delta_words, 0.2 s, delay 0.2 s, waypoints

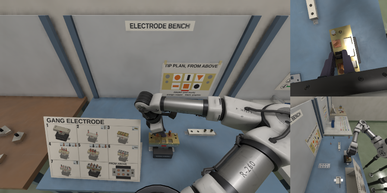R 92 480 312, 42 91 0, -2 1 -100, 19. Base. Camera 628, 0 63 78, 100 0 0

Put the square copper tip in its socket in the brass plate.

R right 6 up 25 near 1 B500500500
